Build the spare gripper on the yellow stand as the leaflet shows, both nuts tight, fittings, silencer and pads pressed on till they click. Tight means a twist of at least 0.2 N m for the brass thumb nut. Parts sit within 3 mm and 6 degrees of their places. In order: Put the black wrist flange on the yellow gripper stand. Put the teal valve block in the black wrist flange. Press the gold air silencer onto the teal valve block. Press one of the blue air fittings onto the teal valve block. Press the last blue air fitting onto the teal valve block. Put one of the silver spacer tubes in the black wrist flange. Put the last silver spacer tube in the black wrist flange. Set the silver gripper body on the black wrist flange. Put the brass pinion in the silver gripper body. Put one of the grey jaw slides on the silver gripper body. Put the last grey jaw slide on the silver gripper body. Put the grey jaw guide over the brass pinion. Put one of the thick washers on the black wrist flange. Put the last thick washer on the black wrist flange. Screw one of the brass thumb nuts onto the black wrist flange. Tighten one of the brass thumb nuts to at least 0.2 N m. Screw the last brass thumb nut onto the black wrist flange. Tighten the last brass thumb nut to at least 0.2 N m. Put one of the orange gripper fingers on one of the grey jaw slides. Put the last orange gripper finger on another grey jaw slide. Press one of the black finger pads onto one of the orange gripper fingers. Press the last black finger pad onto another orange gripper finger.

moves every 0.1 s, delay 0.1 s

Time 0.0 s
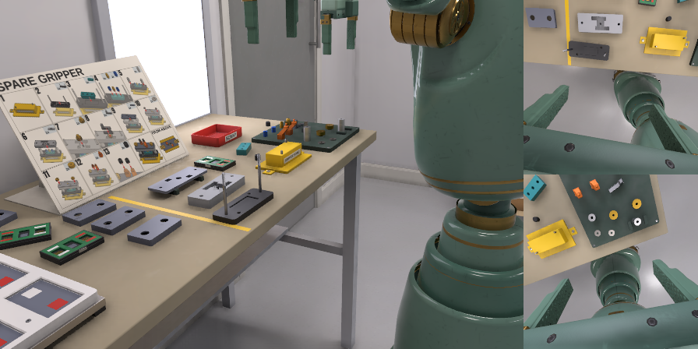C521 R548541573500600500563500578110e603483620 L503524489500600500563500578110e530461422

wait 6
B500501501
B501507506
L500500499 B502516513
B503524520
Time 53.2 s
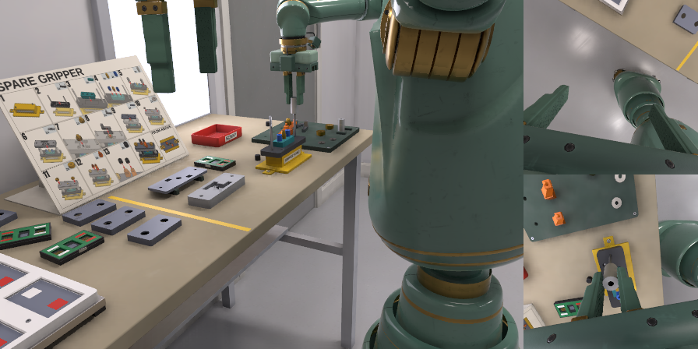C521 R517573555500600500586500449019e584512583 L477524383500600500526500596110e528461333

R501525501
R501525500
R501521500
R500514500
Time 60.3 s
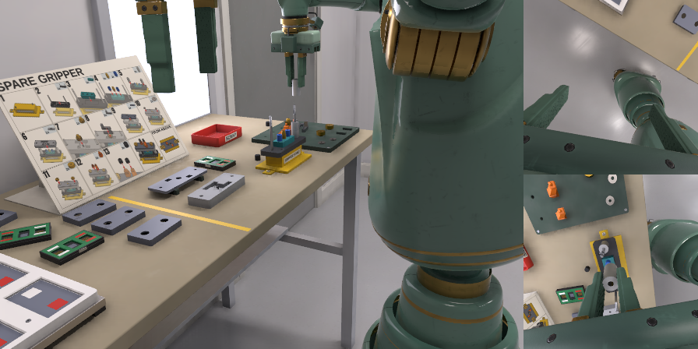C521 R514557545500600501586500450018e573505582 L477524383500600500526500596110e528461333

R469496463e451485494
R475503470e461492492
R483508479
R491510488
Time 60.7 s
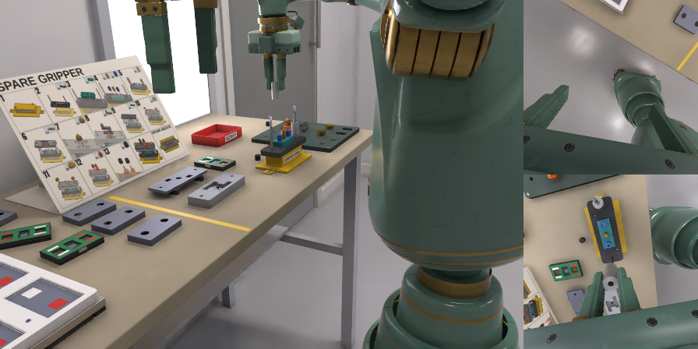C521 R503557531500600501586500450018e555501579 L477524383500600500526500596110e528461333

R497511495
R500511498
R500510499
R500505499
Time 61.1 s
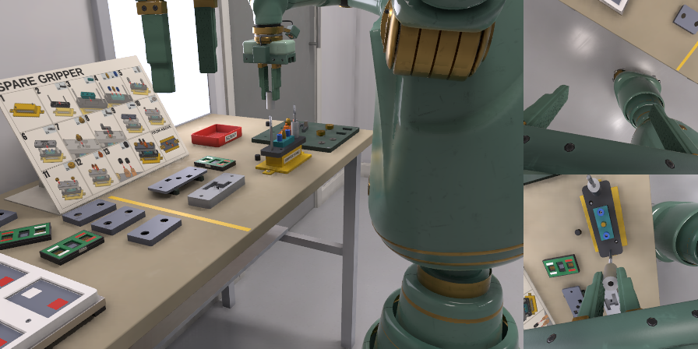C521 R501562528500600500586500450018e553503578 L477524383500600500526500596110e528461333

R500501500
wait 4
R501500500
hold
hold
hold
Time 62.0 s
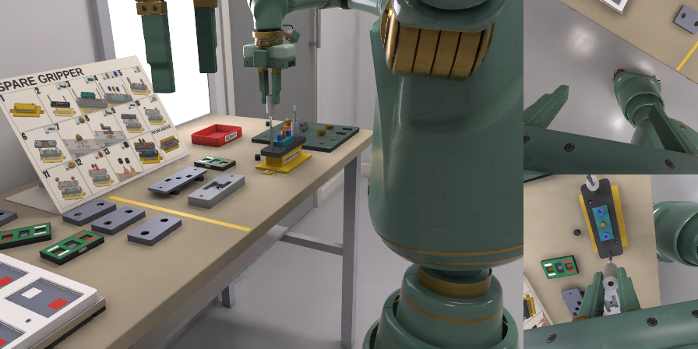C521 R501563528500600500586500450018e553503578 L477524383500600500526500596110e528461333

R500500500
R500501500501501500500
R500502500
R500503500
R500504500
R500504500
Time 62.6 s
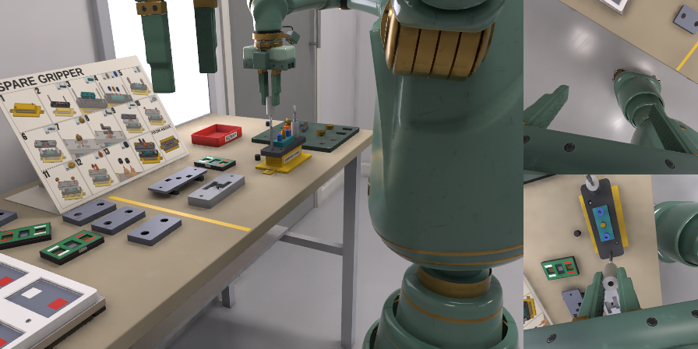C521 R501565528500600501586501449018e553504578 L477524383500600500526500596110e528461333

R500503500
R500503500
R500503500
R501502500
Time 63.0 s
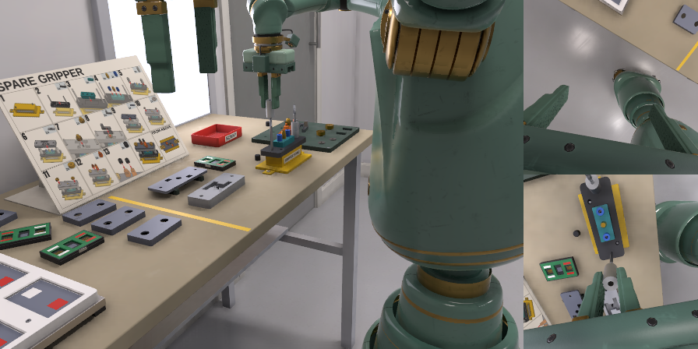C521 R501566528500600501586501449018e553504578 L477524383500600500526500596110e528461333

hold
R501500500
hold
hold
R500507500
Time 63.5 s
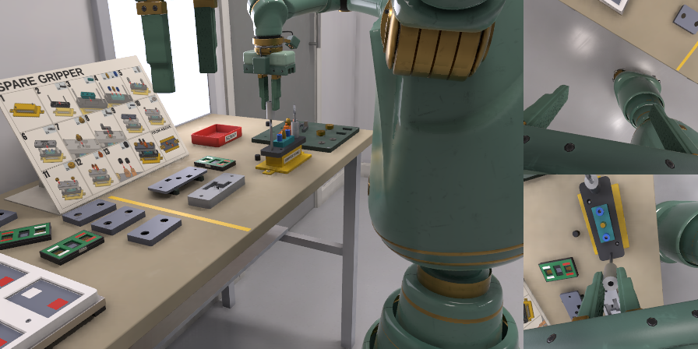C521 R501567528500600501586501449018e553505578 L477524383500600500526500596110e528461333

R500516500
R500522500
R501525500
R501531501
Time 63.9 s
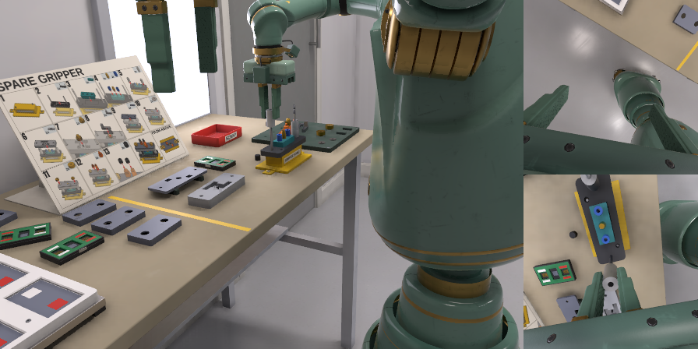C521 R501575528500600501586501449018e552508578 L477524383500600500526500596110e528461333

R500527501
R501519500
R501513500
R500509500
